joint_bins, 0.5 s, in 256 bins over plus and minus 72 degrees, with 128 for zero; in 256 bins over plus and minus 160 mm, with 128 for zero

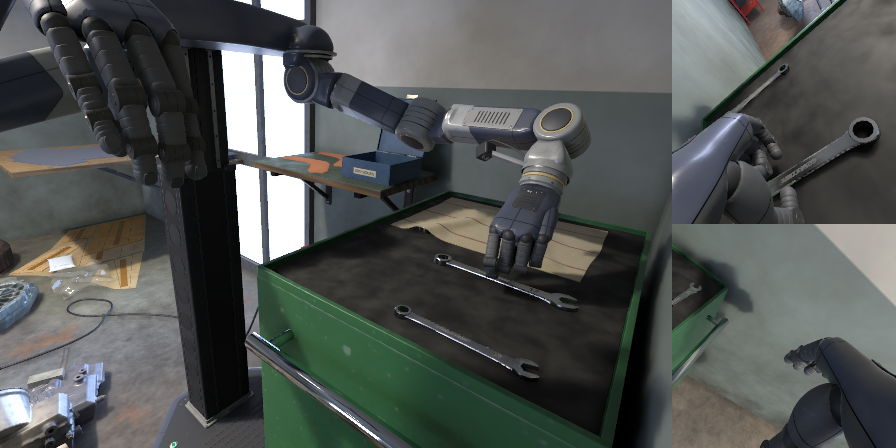R joints 70 81 -49 101 72 -97 21, 475 -355 1183, 0 0 -100, 100 0 0, 96, tips 15 -12 123, 21 106 124, 4 106 125, -13 107 122, -28 104 102. L joints 10 76 -58 28 92 -83 -79, 634 73 974, 0 0 -100, 1 100 0, 19, tips 17 -23 106, 17 -71 107, 6 -43 75, -10 -40 66, -21 -39 59. Torso joints 630. Base. Camera 771 -475 1233, -61 71 -34, 75 66 3

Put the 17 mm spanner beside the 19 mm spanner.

128 128 128 128 128 128 128 255 128 128 128 128 128 128 128 128 128 128 128 128 128 128 128 129 126 128 130 127 130 128 49 128 128 128 128 128 128 128 128 128 128 128 128 128 128 128 128 128 128 128
